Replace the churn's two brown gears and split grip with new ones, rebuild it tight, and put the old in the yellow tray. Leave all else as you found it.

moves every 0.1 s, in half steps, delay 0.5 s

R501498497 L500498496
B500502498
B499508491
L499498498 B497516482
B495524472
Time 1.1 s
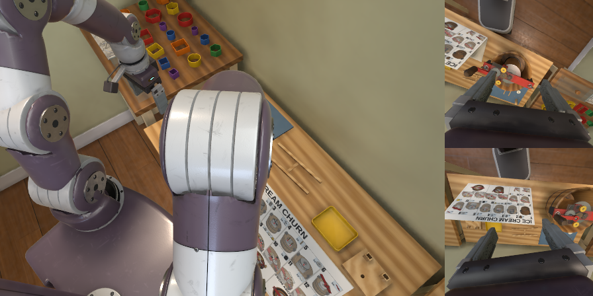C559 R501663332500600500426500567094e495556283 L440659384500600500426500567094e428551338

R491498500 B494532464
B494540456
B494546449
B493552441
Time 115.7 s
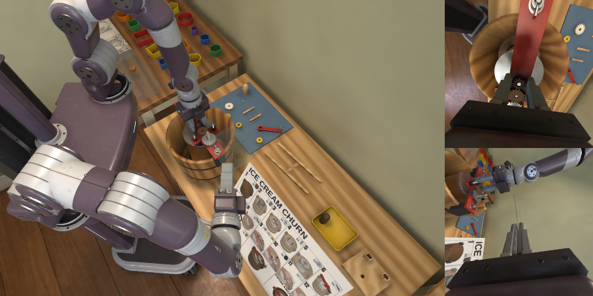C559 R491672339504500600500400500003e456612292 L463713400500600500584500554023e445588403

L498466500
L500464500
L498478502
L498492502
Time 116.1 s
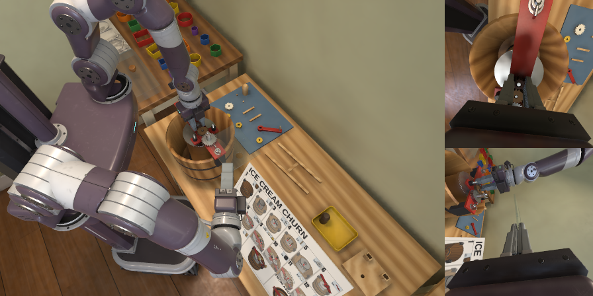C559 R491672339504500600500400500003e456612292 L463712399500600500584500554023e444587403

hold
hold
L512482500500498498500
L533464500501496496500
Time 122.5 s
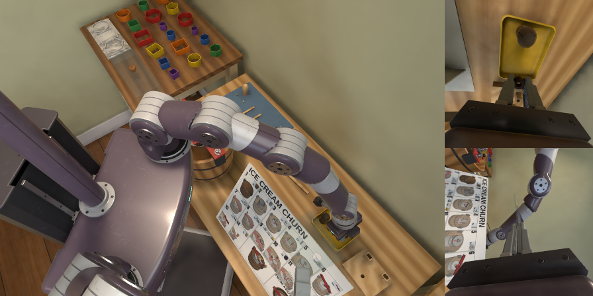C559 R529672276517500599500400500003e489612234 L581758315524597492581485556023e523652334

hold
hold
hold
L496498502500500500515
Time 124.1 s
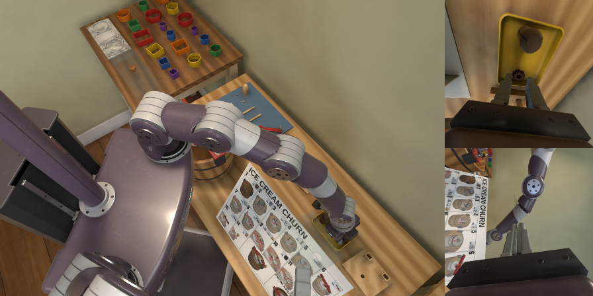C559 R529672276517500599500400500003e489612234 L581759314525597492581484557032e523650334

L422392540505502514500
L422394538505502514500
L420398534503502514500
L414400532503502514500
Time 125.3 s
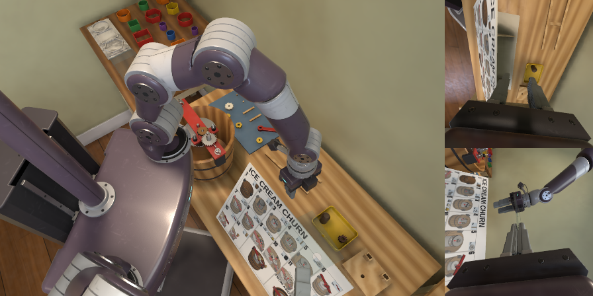C559 R529672276517500599500400500003e489612234 L531696333505600498587496550040e489582346

L484494501
hold
hold
hold
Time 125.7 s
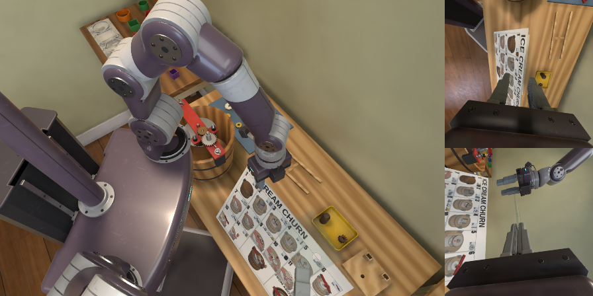C559 R529672276517500599500400500003e489613234 L514688335501600500590499544040e475575349

B495504502
B486512505
B476520508
B468527511
B460533514
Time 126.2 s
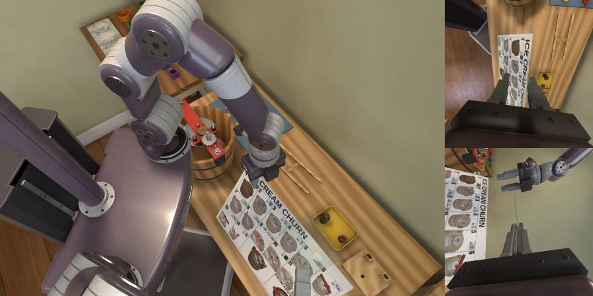C559 R529672276517500599500400500003e489612234 L512688335500600500590500543040e474574349

B455537515
B452540516
B452540517
B452540517
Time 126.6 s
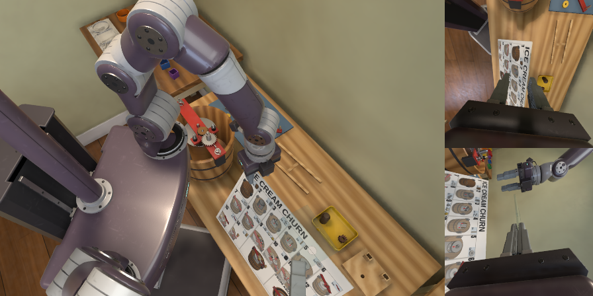C559 R525672285515500599501400500003e483612246 L507688343500600500589500545040e465574360

B455537515
B461532514
B468526511
B477520508
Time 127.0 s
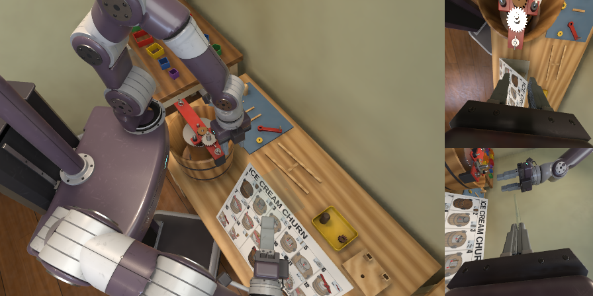C559 R509672310511500599500400500003e470612269 L489688367500600500587500549040e447574382

B486512505
hold
hold
hold
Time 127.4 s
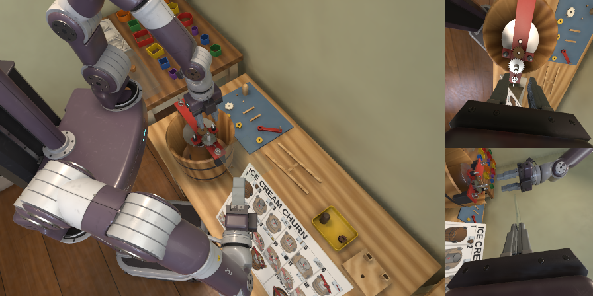C559 R494672334506500600500400500003e459613288 L471688390500600499585500553040e431574400

hold
L495498503
hold
hold
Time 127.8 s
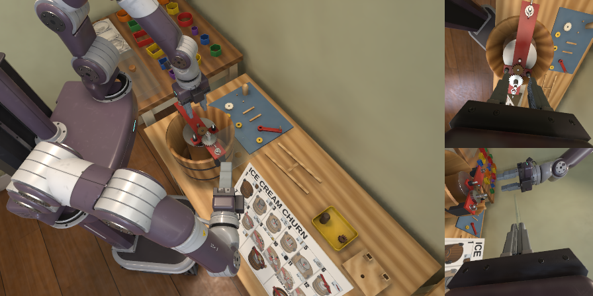C559 R490672339505500600500400500003e456613292 L467688395500600499584500554040e427574404

hold
hold
hold
L498500502
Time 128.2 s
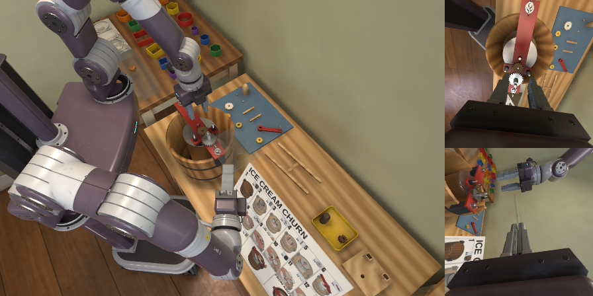C559 R491672339505500600500400500003e456612292 L467688395500600500584500554040e427574404

L496508501
L496538501
L496568501
L498566502
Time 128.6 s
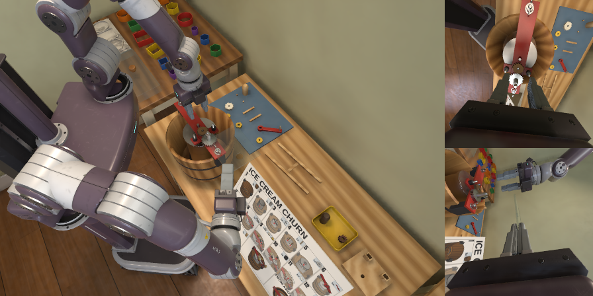C559 R491672339505500600500400500003e456613292 L467688394500600500584500554040e427574404

L500546502500500498500
L495524503
hold
hold
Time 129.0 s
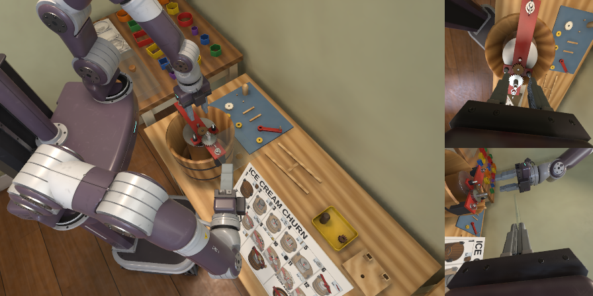C559 R491672339505500600500400500003e456612292 L467694395500600500584501554040e433578403

hold
L498522500
L498544500
L498548500
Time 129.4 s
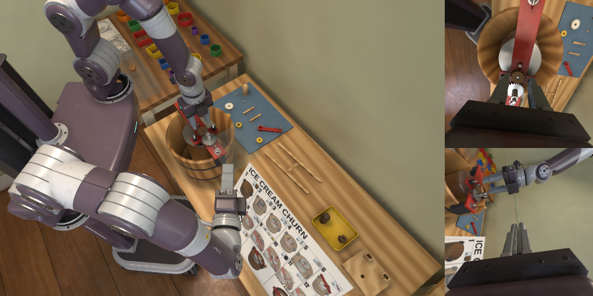C559 R491672339505500600500400500003e456612292 L467703395500600500584500554040e438582402

L498536500
L498518500
hold
hold
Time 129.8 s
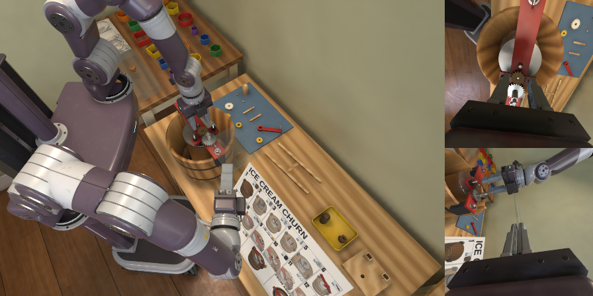C559 R491672339505500600500400500003e456612292 L466706395500600500584500554040e442585401

hold
L498500502500500500461
hold
hold
